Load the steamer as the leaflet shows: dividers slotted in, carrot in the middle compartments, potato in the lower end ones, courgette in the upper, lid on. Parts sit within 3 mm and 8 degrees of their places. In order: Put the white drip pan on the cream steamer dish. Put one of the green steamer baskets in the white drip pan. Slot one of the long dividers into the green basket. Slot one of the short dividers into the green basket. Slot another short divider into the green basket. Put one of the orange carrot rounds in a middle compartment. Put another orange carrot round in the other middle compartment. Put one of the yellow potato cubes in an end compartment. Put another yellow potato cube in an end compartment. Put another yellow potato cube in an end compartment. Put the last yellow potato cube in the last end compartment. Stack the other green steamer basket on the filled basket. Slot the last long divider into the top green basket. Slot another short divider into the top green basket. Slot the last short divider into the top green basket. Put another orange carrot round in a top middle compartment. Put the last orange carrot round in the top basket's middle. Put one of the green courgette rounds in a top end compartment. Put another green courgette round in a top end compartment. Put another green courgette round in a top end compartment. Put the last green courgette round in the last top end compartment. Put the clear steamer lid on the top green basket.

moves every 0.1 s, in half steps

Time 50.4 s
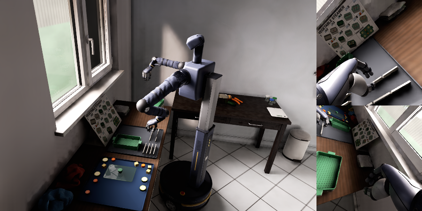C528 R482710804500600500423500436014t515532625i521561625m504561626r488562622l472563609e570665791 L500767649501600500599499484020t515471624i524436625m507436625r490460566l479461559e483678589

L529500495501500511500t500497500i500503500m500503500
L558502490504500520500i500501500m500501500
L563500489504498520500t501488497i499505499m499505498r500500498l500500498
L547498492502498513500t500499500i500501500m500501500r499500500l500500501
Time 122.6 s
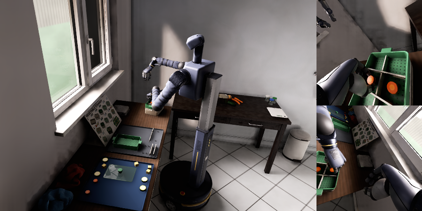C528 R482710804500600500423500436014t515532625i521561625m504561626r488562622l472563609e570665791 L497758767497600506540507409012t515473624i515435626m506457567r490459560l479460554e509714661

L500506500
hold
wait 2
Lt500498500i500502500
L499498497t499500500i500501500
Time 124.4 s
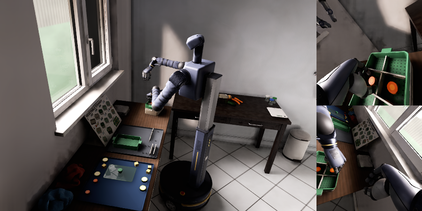C528 R482710804500600500423500436014t515532625i521561625m504561626r488562622l472563609e570665791 L497757767497600506540507409019t515477624i515429625m506457574r490460566l478460558e509714661

L496450486500496500500l501501501
L489450463500490500500
L481466437498484499500
L474486413496478499500e490514434
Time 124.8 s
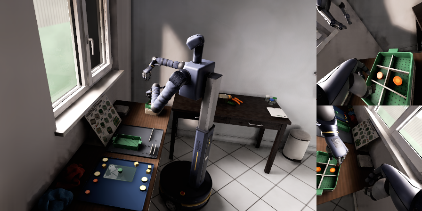C528 R482710804500600500423500436014t515532625i521561625m504561626r488562622l472563609e570665791 L494747757497600506548506413019t515477624i515429625m506457574r490460566l479461559e507715655

L471502398496474499500
L468504393496472499500
L471504391495472496500
L475504393495474496500
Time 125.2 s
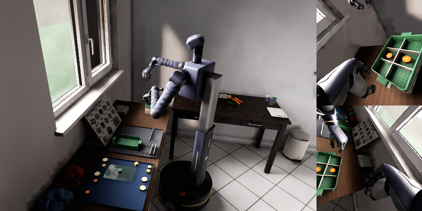C528 R482710804500600500423500436014t515532625i521561625m504561626r488562622l472563609e570665791 L488747733498600503565503424019t515477624i515429625m506457574r490460566l479461559e508718637

L477504391496474499500
L478504389496474499500e509496410
L482502389497474497500e509490410
L484502389497474497500e513486411
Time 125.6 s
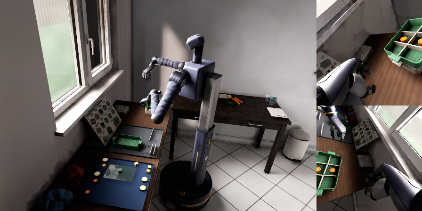C528 R482710804500600500423500436014t515532625i521561625m504561626r488562622l472563609e570665791 L483748709499600501579501439019t515477624i515429625m506457574r490460566l479461559e510717617

L487504392497476497500
L492508392497476497500
L494512392497476497500
L496514391497478497500
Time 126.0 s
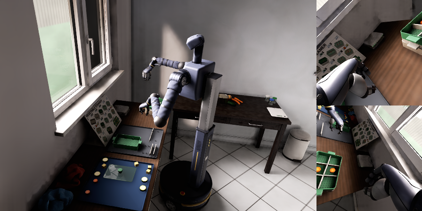C528 R482710804500600500423500436014t515532625i521561625m504561626r488562622l472563609e570665791 L482749688501600500588499452019t515477624i515429625m506457574r490460566l479461559e515712597

L497514389497478497500
L497514389499478497500e522438408
L495512389499478497500
L492512390499478497500
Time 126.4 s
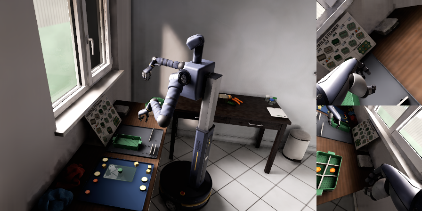C528 R482710804500600500423500436014t515532625i521561625m504561626r488562622l472563609e570665791 L481752661504600500595496470019t515477624i515429625m506457574r490460566l479461559e520699576

L494512391499478497500
L496510391497478497500
L497510394497478497500
L499512394499478497500e538430456
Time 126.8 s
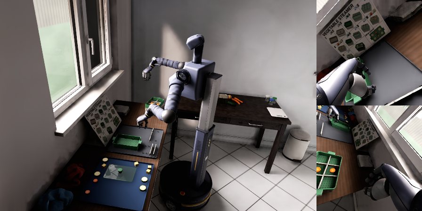C528 R482710804500600500423500436014t515532625i521561625m504561626r488562622l472563609e570665791 L480754640506600500599494484019t515477624i515429625m506457574r490460566l479461559e527681562

L498514392499476497500e546436463
L494512391499476497500e566456473
L494510391499478497500e591482486
L494510391499478497500e602500498
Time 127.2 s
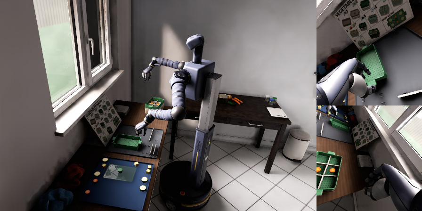C528 R482710804500600500423500436014t515532625i521561625m504561626r488562622l472563609e570665791 L479757613509600501600491503019t515477624i515429625m506457574r490460566l479461559e541671556

L494510391499478497500e602514511
L494510391499478497500e591520518
L494508391499478497500e570518519
L492508392499478497500e548510514
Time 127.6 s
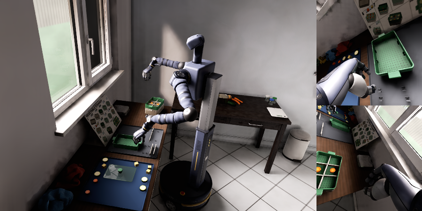C528 R482710804500600500423500436014t515532625i521561625m504561626r488562622l472563609e570665791 L478759589511599503597489520019t515477624i515429625m506457574r490460566l479461559e560674559

L492508390501478498500e532506511
L493508388501476498500e525512513
L495510389499478497500e523528518
L496514398499480497500e517544525
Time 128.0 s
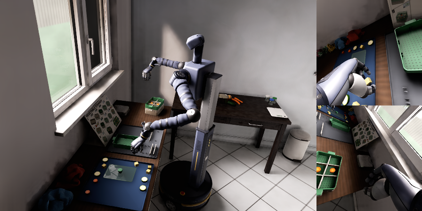C528 R482710804500600500423500436014t515532625i521561625m504561626r488562622l472563609e570665791 L476761564512599505592487536019t515477624i515429625m506457574r490460566l479461559e566677562

L497518419501482498500e510550528
L498520449500488500500e504546527
L498516474e503536522
L499508491498498499500e503526518
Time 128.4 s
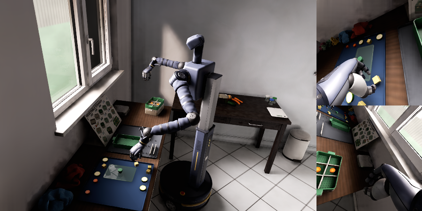C528 R482710804500600500423500436014t515532625i521561625m504561626r488562622l472563609e570665791 L476765554512599507589486543019t515477624i515429625m506457574r490460566l479461559e568686567

L501502498e503520516
Le504516514
L500500500
L500502500
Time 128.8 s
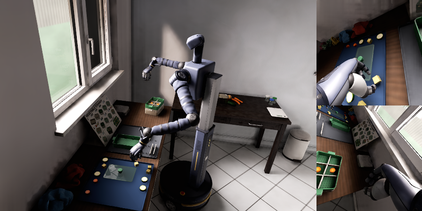C528 R482710804500600500423500436014t515532625i521561625m504561626r488562622l472563609e570665791 L476765554512599506589486543019t515477624i515429625m506457574r490460566l479461559e568690569

hold
hold
hold
L497522501
L495542503500498500500
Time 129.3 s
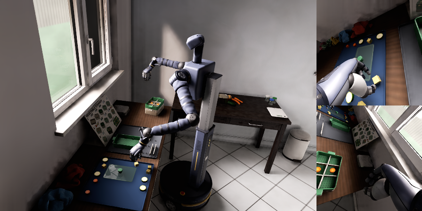C528 R482710804500600500423500436014t515532625i521561625m504561626r488562622l472563609e570665791 L476766554512599506589486543019t515477624i515429625m506457574r490460566l479461559e567691570

L496546501
L498538499
L498520499
L500506500
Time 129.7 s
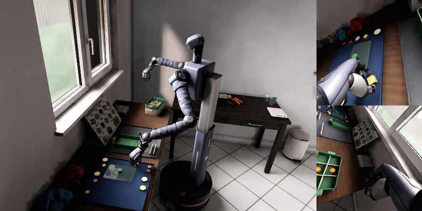C528 R482710804500600500423500436014t515532625i521561625m504561626r488562622l472563609e570665791 L475775554513599506589486544019t515477624i515429625m506457574r490460566l479461559e565694572

hold
hold
Lt500496500i500503500
Lt500495500i500504500
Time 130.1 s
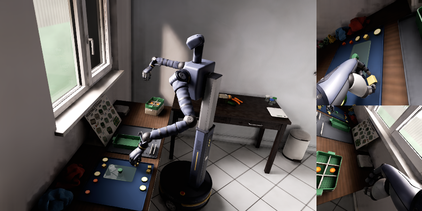C528 R482710804500600500423500436014t515532625i521561625m504561626r488562622l472563609e570665791 L475775554513599506589486544017t515475624i515430625m506457574r490460566l479461559e565695572

hold
L502498501t500496500i500504500
Li500504500
Li500504500
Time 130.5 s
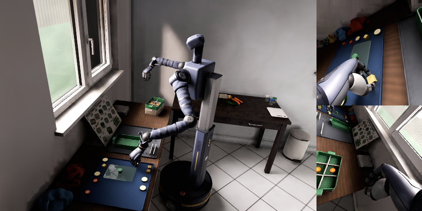C528 R482710804500600500423500436014t515532625i521561625m504561626r488562622l472563609e570665791 L475775554512599506589486544011t515471624i515433625m506457574r490460566l479461559e565695572

Lt501488497i501512497m500500499r500500499l500500499
Lt503474490i504523491m500500497r500500497l500500498
Lt504470488i505527489l501500497
Lt503476491i504523491m500500497r500500497
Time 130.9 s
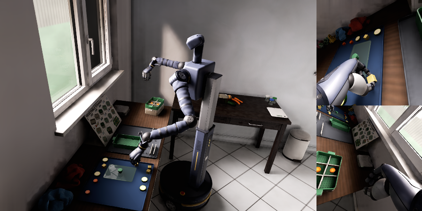C528 R482710804500600500423500436014t515532625i521561625m504561626r488562622l472563609e570665791 L475775554512599506589486544007t515468624i515436625m507457572r491460563l479461557e565695572

L500498500m500500497r500500497l501499497
L500478506t502479493i504521493m500500497
L496456518500502500500t501481494i503519494m500500497r499500497l500500498
L487452551500508500500t501483495i502517495m500500497r499500497l500500498
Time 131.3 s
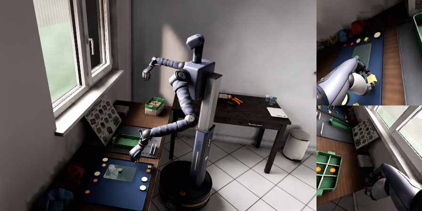C528 R482710804500600500423500436014t515532625i521561625m504561626r488562622l472563609e570665791 L474769557513599506589486543008t515468624i516435625m507457568r490460560l479460554e566693571

L477458583500512500500t501486495i501515495m500500497l500500498
L473466601500514500500t502488496i502513496m500500497r500499497l500499498
L472468604500516500500t502491497i502510497m500500497
L474470605500516500500m500499498l500499499
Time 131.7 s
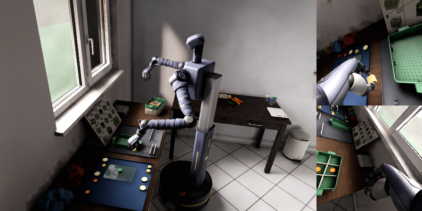C528 R482710804500600500423500436014t515532625i521561625m504561626r488562622l472563609e570665791 L469762576513599504593487534009t515469624i515435625m507457565r490459557l479460552e565696573

L474470603502516501500t501487496i502513496m500499498r500499499l500499499
L480472603503514499500t501484495i502515495
L490476606501514498500t501482494i502518494m500499499r500499499l500499499
L498478609500516500500r500498499
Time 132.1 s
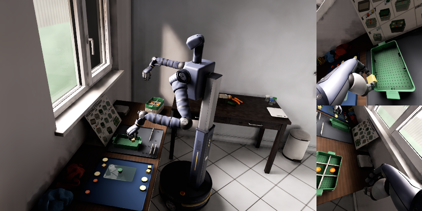C528 R482710804500600500423500436014t515532625i521561625m504561626r488562622l472563609e570665791 L465755602513599503597486522009t515469624i515436625m507455563r490458556l478458551e558701576

L506480609500514500500t502482494i503518494e472524516
L517484609500514500500
L527490608500514500500
L532492607503512499500
